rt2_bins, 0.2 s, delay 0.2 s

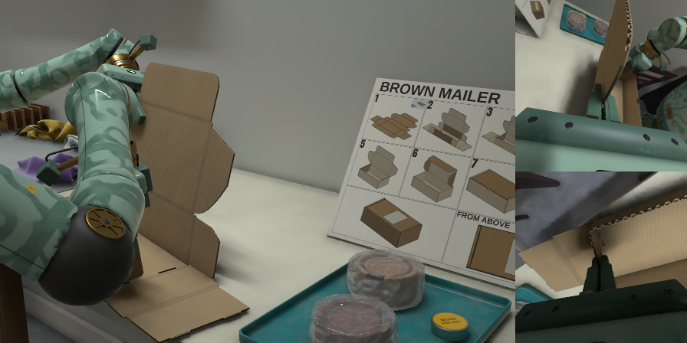R 445 -86 844, 13 2 -99, -6 100 1, 2. L 555 165 978, 0 -88 -48, -95 -15 27, 3. Base. Camera 220 -890 1196, 46 84 -28, 88 -47 0

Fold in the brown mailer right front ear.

0 127 134 128 125 128 154 255 128 128 128 128 128 128 255 128 128 128
